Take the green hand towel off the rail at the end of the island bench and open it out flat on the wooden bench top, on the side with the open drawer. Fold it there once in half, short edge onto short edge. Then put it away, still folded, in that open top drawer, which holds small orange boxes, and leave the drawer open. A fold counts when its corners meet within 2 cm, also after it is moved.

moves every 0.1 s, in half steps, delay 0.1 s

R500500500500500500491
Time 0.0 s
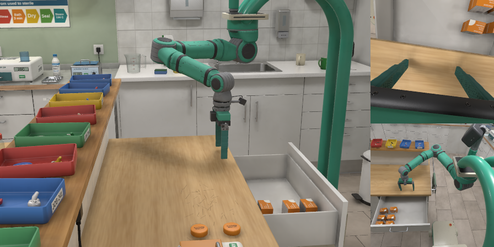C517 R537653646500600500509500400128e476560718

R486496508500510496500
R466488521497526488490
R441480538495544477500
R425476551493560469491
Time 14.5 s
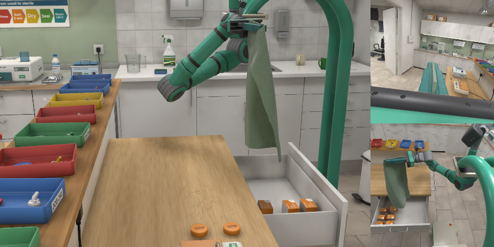C517 R571530633531500405405501469004e485601715

hold
hold
hold
hold
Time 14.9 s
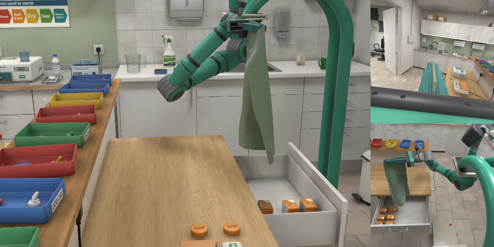C517 R571530633531500405405501469004e485601715

hold
hold
hold
hold
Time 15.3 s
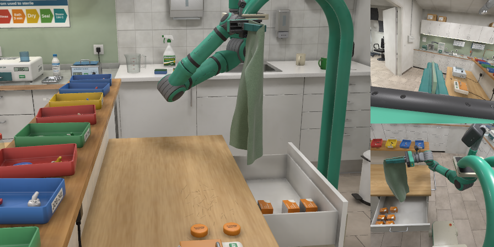C517 R571530633531500405405501469004e485601715

hold
hold
hold
hold
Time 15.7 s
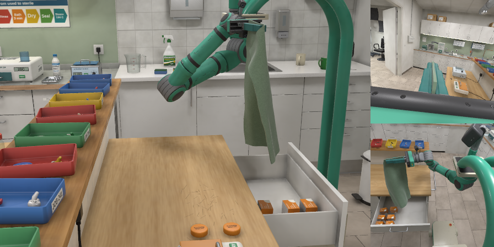C517 R571530633531500405405501469004e485601715

hold
hold
hold
hold
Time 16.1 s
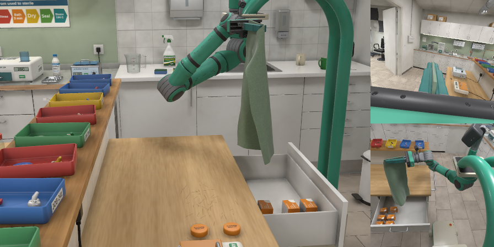C517 R571530633531500405405501469004e485601715

hold
hold
hold
hold
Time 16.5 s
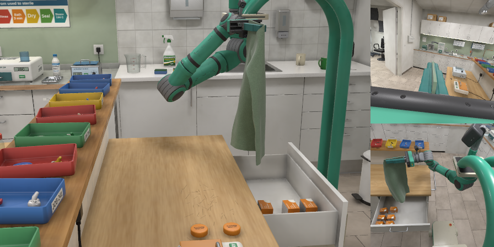C517 R571530633531500405405501469004e485601715

hold
hold
hold
hold
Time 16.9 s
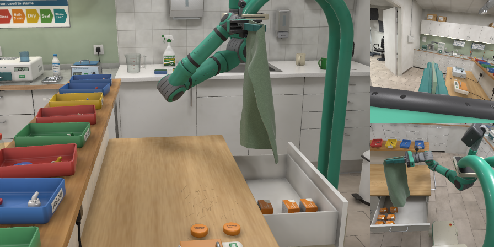C517 R571530633531500405405501469004e485601715

hold
hold
hold
hold
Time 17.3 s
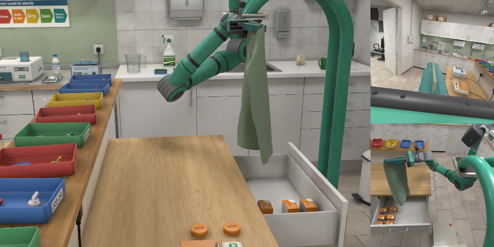C517 R571530633531500405405501469004e485601715

hold
hold
hold
hold
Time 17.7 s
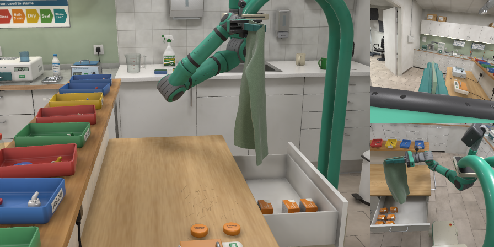C517 R571530633531500405405501469004e485601715

hold
hold
hold
hold
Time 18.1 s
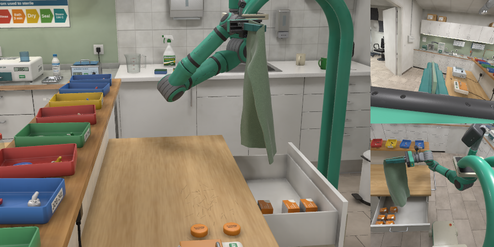C517 R571530633531500405405501469004e485601715

hold
hold
hold
hold
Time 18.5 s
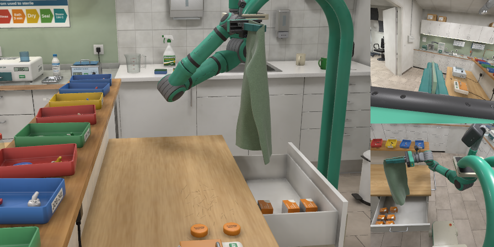C517 R571530633531500405405501469004e485601715

hold
hold
hold
hold
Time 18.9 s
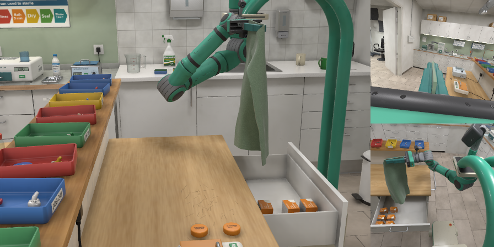C517 R571530633531500405405501469004e485601715

hold
hold
hold
hold
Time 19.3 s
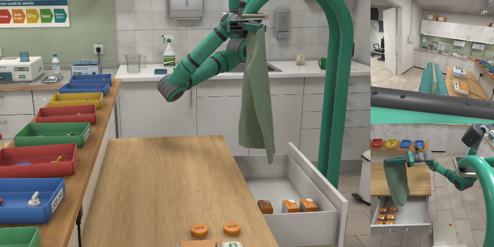C517 R571530633531500405405501469004e485601715

hold
hold
hold
hold
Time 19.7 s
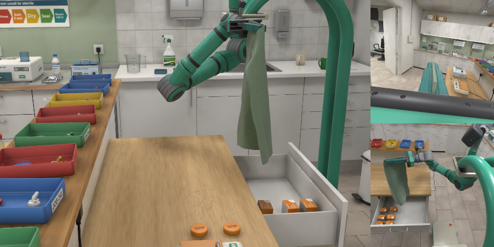C517 R571530633531500405405501469004e485601715

hold
hold
hold
hold
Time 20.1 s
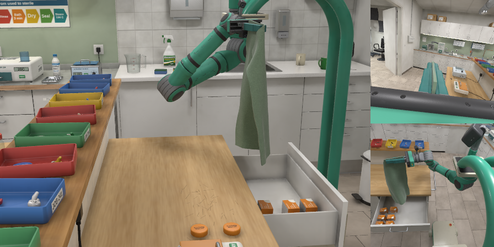C517 R571530633531500405405501469004e485601715

hold
hold
hold
hold
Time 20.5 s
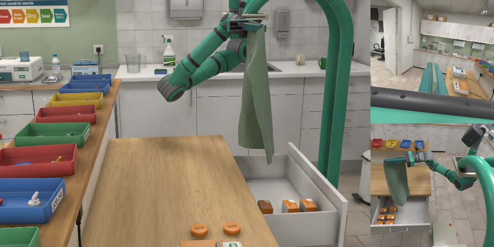C517 R571530633531500405405501469004e485601715

hold
hold
hold
hold
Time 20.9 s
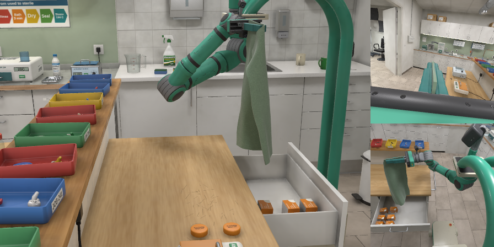C517 R571530633531500405405501469004e485601715

hold
hold
hold
hold
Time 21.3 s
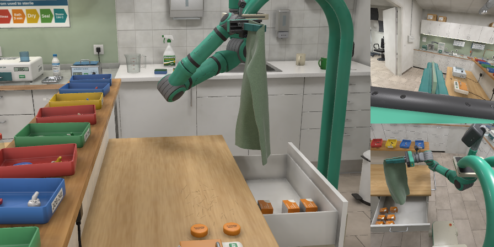C517 R571530633531500405405501469004e485601715

hold
hold
hold
hold
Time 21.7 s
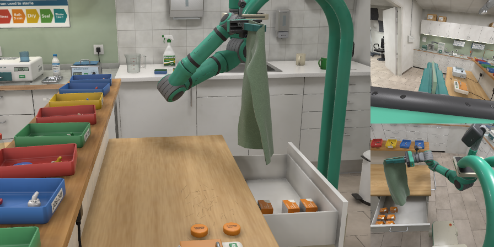C517 R571530633531500405405501469004e485601715

hold
hold
hold
hold
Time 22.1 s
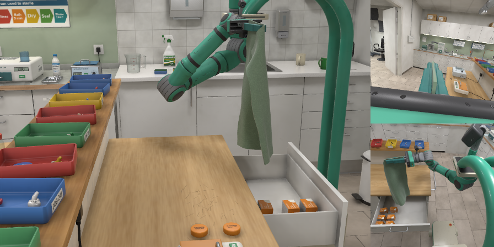C517 R571530633531500405405501469004e485601715

hold
hold
hold
hold
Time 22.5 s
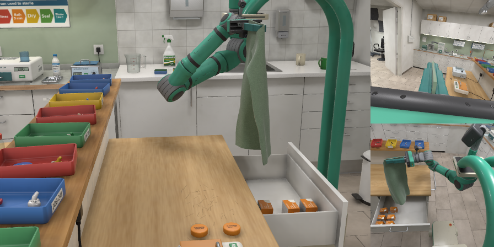C517 R571530633531500405405501469004e485601715

hold
hold
hold
hold
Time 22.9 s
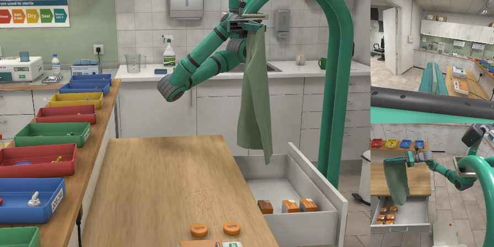C517 R571530633531500405405501469004e485601715

hold
R502512499
R502530496
R501554494498498501500
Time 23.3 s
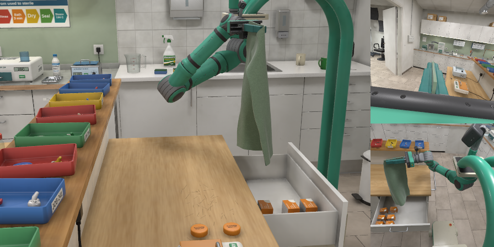C517 R571533632531500405405501469004e486604716

R497576495
R477586500
R454586505501500502500
R430584512503500501500
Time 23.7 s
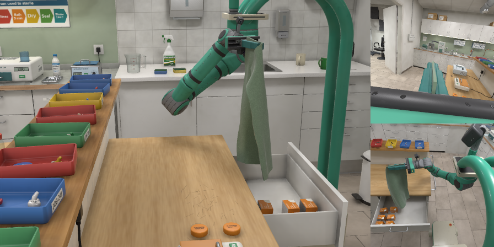C517 R567550632531499405405500469004e490625729

R415582519502500496500e510584627
R405578528505500490500e521582633
R404574535507502484500e537578625
R402572539507504477500e553574613
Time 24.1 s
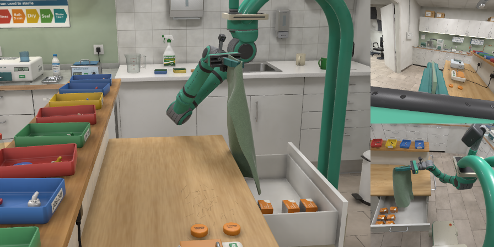C517 R548567637531499405405507469004e495644756

R401572542510508470500e567572602
R400572540512510462500e580568580
R400570536512514455500e587562561
R395568527514516449500
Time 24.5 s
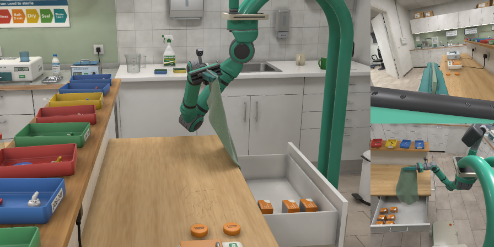C517 R526582646523499403409534478004e512659775

R395566520513516445500
R396566507511514442500
R398564499510514440500
R398562495511514442500
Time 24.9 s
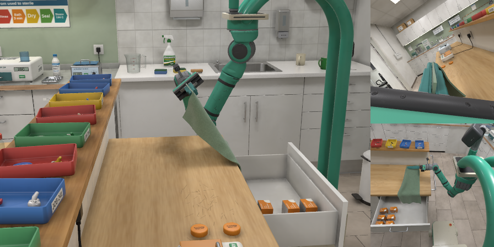C517 R504596648513499401429570490004e526666778

R399562492512512443500
R400560491512508448500
R402558490513506452500
R407558489514504454500
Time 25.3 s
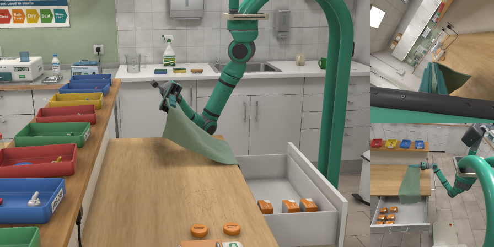C517 R483609645508504400461592501004e523665778

R411560493515504456500
R432562504516508462500
R455566518517512471500
R480568533520516479500
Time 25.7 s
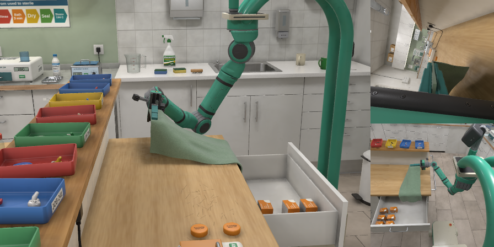C517 R469622646505514401488598513004e519663779

R499568545521516485500
R514564553521516489500
R518562557521516492500
R524558558522516494500
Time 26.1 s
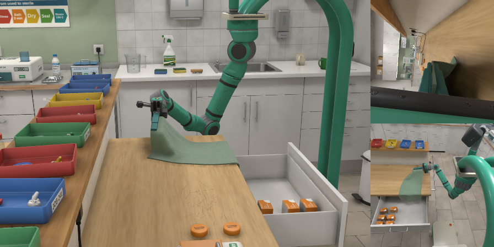C517 R470636657495527404499596527004e534669780

R527556559523514495500
R530554557523512495500
R525552553521510496500
R504542540517506497500
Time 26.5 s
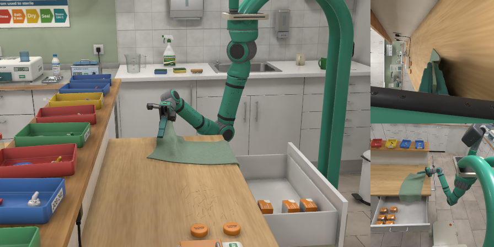C517 R475648669487541410506591541004e552674774

R476530529513502499500
R445518513509496499500
R423506500504494500500e393472559
R411502496e388464555
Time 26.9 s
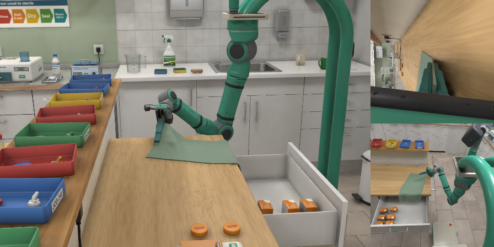C517 R465652672488547413506588547004e540671781

R410500494500496500500e400460540
R407498494e411460527
R407496494e417458518
R416492493498500501500
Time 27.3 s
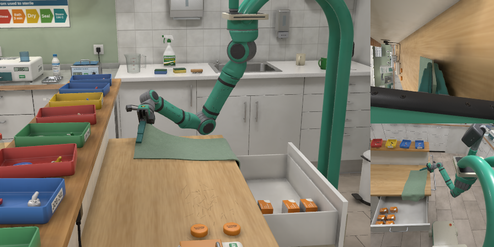C517 R446652670491547412505588547004e520663787

R425486497497502502500
R448486499
R471488499
R487492498498500501500
